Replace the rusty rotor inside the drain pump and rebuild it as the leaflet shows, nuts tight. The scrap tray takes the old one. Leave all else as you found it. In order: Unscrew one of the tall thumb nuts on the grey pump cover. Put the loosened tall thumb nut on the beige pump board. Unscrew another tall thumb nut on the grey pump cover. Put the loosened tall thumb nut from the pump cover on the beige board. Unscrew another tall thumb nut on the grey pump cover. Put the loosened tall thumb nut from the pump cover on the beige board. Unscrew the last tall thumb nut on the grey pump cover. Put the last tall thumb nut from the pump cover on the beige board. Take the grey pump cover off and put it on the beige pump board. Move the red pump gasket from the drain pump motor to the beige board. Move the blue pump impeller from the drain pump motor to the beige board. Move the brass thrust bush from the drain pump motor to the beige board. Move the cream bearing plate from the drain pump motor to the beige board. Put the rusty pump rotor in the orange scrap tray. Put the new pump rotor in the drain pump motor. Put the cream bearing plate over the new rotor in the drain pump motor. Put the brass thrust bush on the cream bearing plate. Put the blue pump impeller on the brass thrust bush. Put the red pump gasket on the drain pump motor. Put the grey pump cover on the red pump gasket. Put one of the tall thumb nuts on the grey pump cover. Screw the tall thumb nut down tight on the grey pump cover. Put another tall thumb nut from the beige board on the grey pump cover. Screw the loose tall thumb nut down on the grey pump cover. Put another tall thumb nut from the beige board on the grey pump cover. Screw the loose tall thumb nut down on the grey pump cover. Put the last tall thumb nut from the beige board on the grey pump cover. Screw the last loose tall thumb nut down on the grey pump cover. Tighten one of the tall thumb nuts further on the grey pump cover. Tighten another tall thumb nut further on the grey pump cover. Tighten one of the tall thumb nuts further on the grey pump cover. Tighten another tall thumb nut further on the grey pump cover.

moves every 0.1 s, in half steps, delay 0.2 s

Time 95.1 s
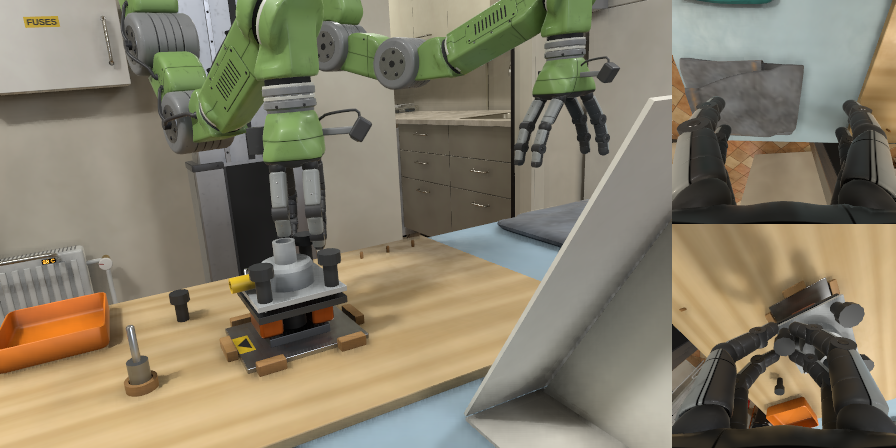C514 R485539398500600501490501401011t519487647i518513647m482513647r482487646e443504456 L591531459500600500408500460126t518574647i518426647m482426647r482574647e534487508

hold
hold
Rt500504500i500496500m500496500r500504500
Rt500505500i500495500m500495500r500505500
Rt500505500i500495500m500495500
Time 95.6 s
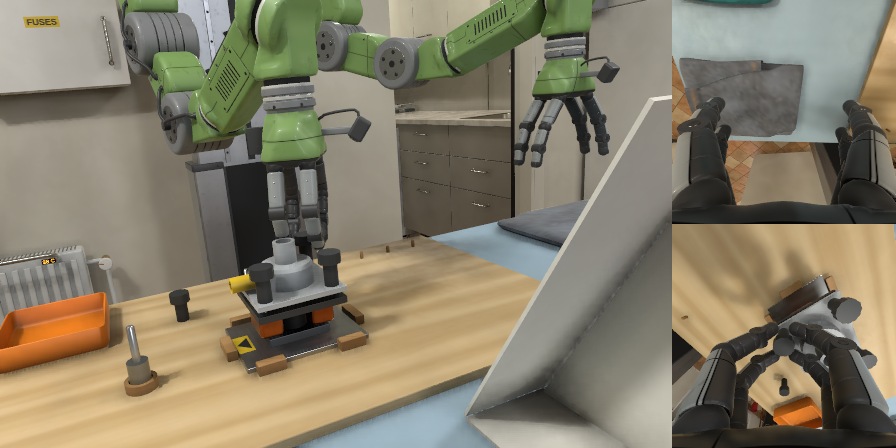C514 R486539397500600500490500401009t519488647i518513647m482513647r482487646e443504456 L591531459500600500408500460126t518574647i518426647m482426647r482574647e534487508

Rt500505500i500495500m500495500r500505500
R497498502500494500500t500505500i500495500m500495500r500505500
R497498502500474500500t500501499i500498499m500498499r500502499
R497498502500448500500t500512494i500483491m500483491r500517491
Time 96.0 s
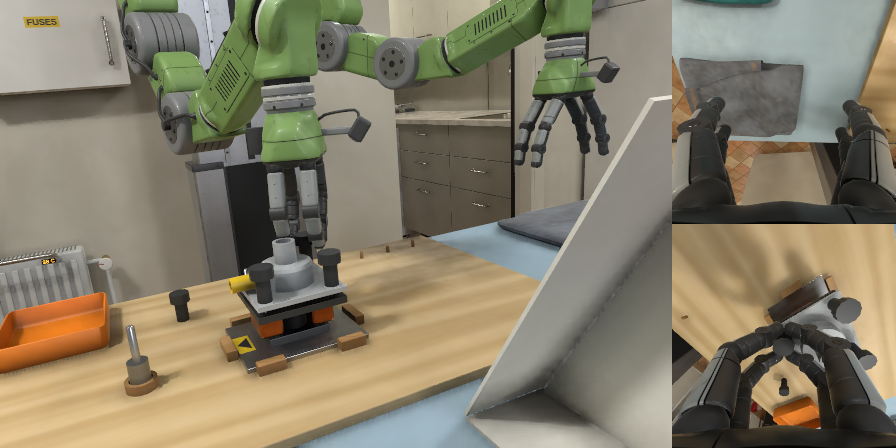C514 R485539397500600500491500400000t519494647i518508647m482508647r482492647e443504456 L591531459500600500408500460126t518574647i518426647m482426647r482574647e534487508

R497498502500418500500t500522487i500468480m500469480r500531481
R497498502500396500500t499530480i500458468m500459468r500541469
R498498501500388500500t499532477i500456464m500457464r500543465
R500498503500386500500t499533476i500454461m500455462r500544462
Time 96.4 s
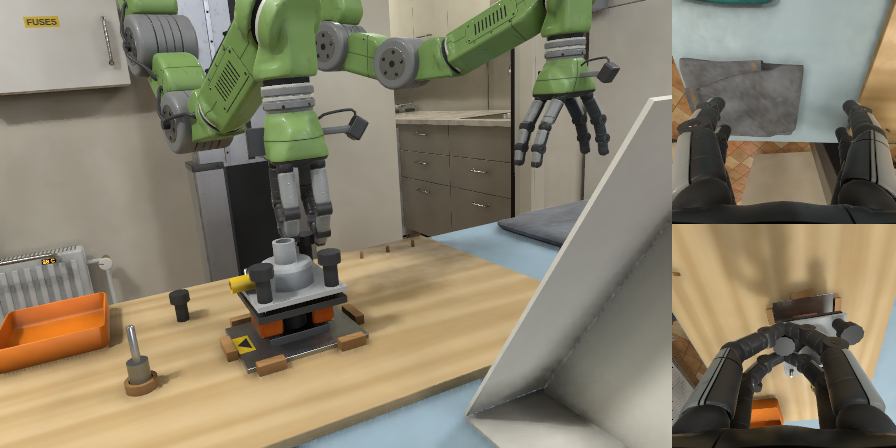C514 R485539398500600500547500412000t519496646i518506646m482504645r482495645e442503456 L591531459500600500408500460126t518574647i518426647m482426647r482574647e534487508

R497498502500386500500
R497498502500386500500t500532476m500456462
R498498501500384500500
R498498501500384500500
